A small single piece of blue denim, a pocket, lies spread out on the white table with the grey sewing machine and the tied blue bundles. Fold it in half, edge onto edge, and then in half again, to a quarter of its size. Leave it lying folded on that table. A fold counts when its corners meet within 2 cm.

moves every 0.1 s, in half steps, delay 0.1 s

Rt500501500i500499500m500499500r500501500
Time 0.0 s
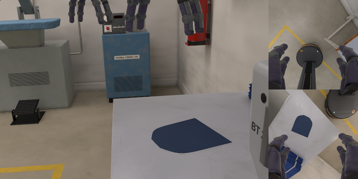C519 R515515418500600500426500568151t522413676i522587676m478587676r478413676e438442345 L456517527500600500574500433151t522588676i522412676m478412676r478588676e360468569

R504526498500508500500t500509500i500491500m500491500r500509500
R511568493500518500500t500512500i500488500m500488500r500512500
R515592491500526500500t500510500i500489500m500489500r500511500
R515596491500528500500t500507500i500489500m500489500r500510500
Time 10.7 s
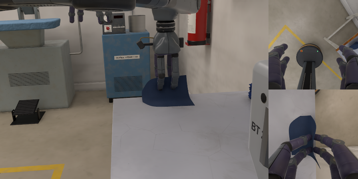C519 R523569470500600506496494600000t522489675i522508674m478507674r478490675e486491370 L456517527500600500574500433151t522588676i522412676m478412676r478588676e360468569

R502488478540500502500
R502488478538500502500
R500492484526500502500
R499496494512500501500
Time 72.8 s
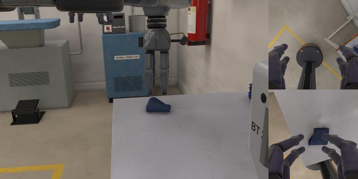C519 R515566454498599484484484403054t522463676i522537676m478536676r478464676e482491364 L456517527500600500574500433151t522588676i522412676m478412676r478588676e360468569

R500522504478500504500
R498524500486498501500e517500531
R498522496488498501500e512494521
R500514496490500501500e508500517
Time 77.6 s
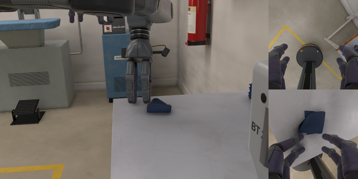C519 R499572449495593463488463408054t522463676i522537676m478536676r478464676e486492370 L456517527500600500574500433151t522588676i522412676m478412676r478588676e360468569

hold
hold
hold
R500470500
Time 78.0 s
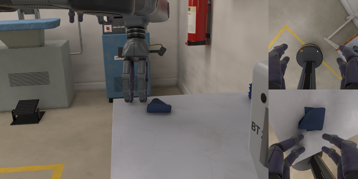C519 R497572449495593463488463408054t522463676i522537676m478536676r478464676e486492370 L456517527500600500574500433151t522588676i522412676m478412676r478588676e360468569

R500442500502500500500
R502436502514500497500
R506442501526500496500
R514446503532500497500
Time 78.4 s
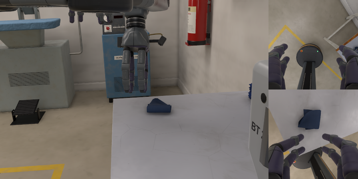C519 R498562449496594467488467406054t522463676i522537676m478536676r478464676e484491366 L456517527500600500574500433151t522588676i522412676m478412676r478588676e360468569

R521452506532500497500
R529458511532500497500
R530464515532500497500
R519478510520500498500
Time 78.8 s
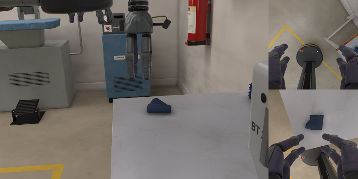C519 R502552452499600491487491401054t522463676i522537676m478536676r478464676e475490355 L456517527500600500574500433151t522588676i522412676m478412676r478588676e360469569

hold
R502500500
hold
R500500500
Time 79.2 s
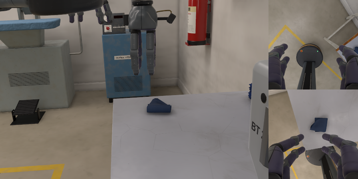C519 R505549453500600500487500401054t522463676i522537676m478536676r478464676e473490352 L456517527500600500574500433151t522588676i522412676m478412676r478588676e360468569

hold
R491514495492500501500
R479542486480498502500
R472558483470498503500
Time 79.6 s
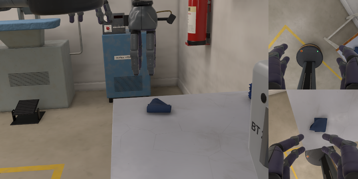C519 R504550453500600498487498401054t522463676i522537676m478536676r478464676e473490353 L456517526500600500574500433151t522588676i522412676m478412676r478588676e360468569

R472558485466500503500
R479552488466500503500
R485546493466498503500
R494542497474498504500
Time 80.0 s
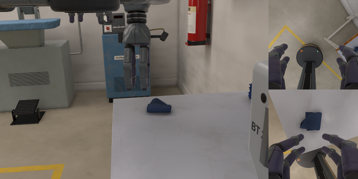C519 R498563448497596471488471405054t522463676i522537676m478536676r478464676e483491365 L456517527500600500574500433151t522588676i522412676m478412676r478588676e360468569

R500538498e519502526
R504532498498500500500e507498509
R506524497
R508514499
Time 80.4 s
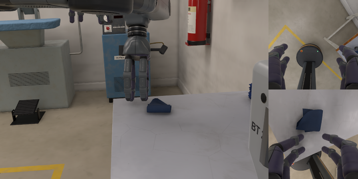C519 R498571447495593463489463408054t522463676i522537676m478536676r478464676e485492369 L456517527500600500574500433151t522588676i522412676m478412676r478588676e360468569

R512502499
R512496499
R512494499
R512496499
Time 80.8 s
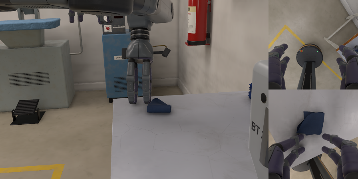C519 R501572447496593463489463408054t522463676i522537676m478536676r478464676e485492369 L456517527500600500574500433151t522588676i522412676m478412676r478588676e360468569

R512500501
R510504501
R508504501
R504502500
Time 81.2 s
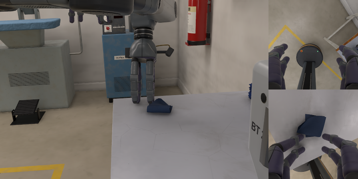C519 R503572447495593463489463408054t522463676i522537676m478536676r478464676e485492369 L456517527500600500574500433151t522588676i522412676m478412676r478588676e360468569

hold
R498500500
R492498503
R484498504
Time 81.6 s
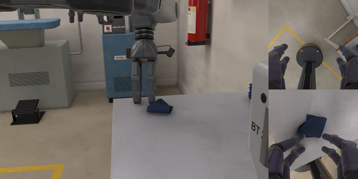C519 R504572447496593463489463408054t522463676i522537676m478536676r478464676e485492369 L456517527500600500574500433151t522588676i522412676m478412676r478588676e360468569

R478496504
R480496504
hold
R498500500
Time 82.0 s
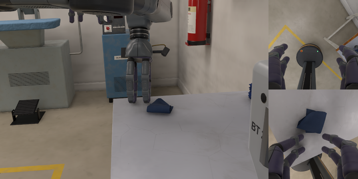C519 R500572448496593463490463408054t522463676i522537676m478536676r478464676e485492369 L456517527500600500574500433151t522588676i522412676m478412676r478588676e360468569

hold
hold
R490470501
R482442502502500500500
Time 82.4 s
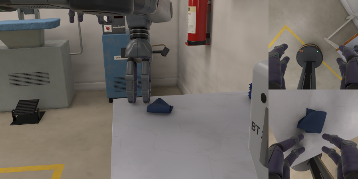C519 R499571448495593463489463408054t522463676i522537676m478536676r478464676e485492369 L456517527500600500574500433151t522588676i522412676m478412676r478588676e360468569

R488434503514500497500
R500442502526502496500
R511448505532502497500
R521450510532500497500
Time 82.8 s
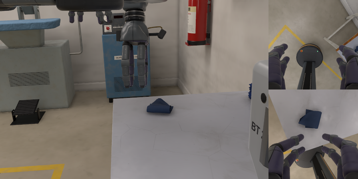C519 R498558449498597476488476404054t522463676i522537676m478536676r478464676e481490362 L456517527500600500574500433151t522588676i522412676m478412676r478588676e360468569

R530456515532500497500
R534464517530502497500
R523478512520502498500
R508492503
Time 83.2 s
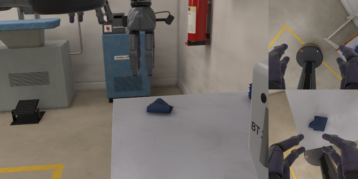C519 R504549453500600498487498401054t522463676i522537676m478536676r478464676e474490353 L456517527500600500574500433151t522588676i522412676m478412676r478588676e360468569

hold
hold
R499476514t500496500i500504500m500505500r500496500
R498450526t500487500i500512500m500513500r500487500
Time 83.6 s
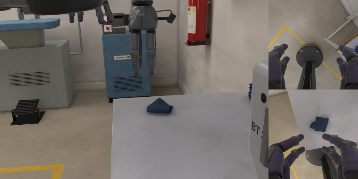C519 R505548453500600500487500401054t522463676i522537676m478536676r478463676e473490352 L456517527500600500574500433151t522588676i522412676m478412676r478588676e360468569

R497438530t500485500i500515500m500515500r500485500
R497438530
R499440530
R499444528
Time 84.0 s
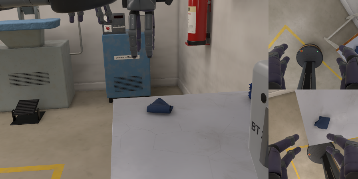C519 R505535460500600500487500401084t522448676i522551676m478551676r478449676e478489358 L456517527500600500574500433151t522588676i522412676m478412676r478588676e360468569

R500466518
R501488506
hold
hold
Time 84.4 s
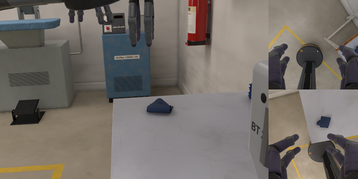C519 R505529463500600500487500401085t522448676i522552676m478552676r478448676e481488363 L456517527500600500574500433151t522588676i522412676m478412676r478588676e360468569

hold
hold
hold
hold
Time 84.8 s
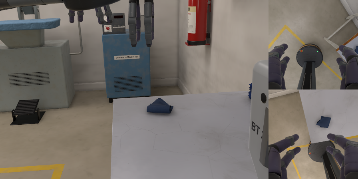C519 R505529463500600500487500401085t522448676i522552676m478552676r478448676e481488363 L456517527500600500574500433151t522588676i522412676m478412676r478588676e360468569

hold
hold
hold
hold
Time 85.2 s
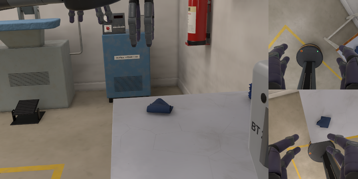C519 R505529463500600500487500401085t522448676i522552676m478552676r478448676e481488363 L456517527500600500574500433151t522588676i522412676m478412676r478588676e360468569

done
